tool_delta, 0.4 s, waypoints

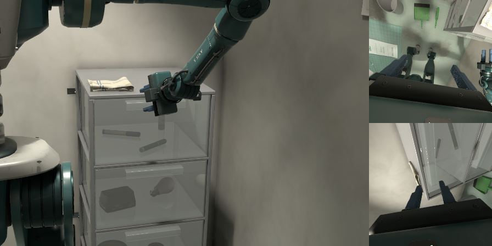R -94 347 1338, -50 38 77, 22 92 -32, 43. L -426 96 1192, 0 100 0, 95 0 31, 110. Camera 564, 1 29 96, 100 -4 0

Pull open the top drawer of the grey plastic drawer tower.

R507517540510500500500 L500500500
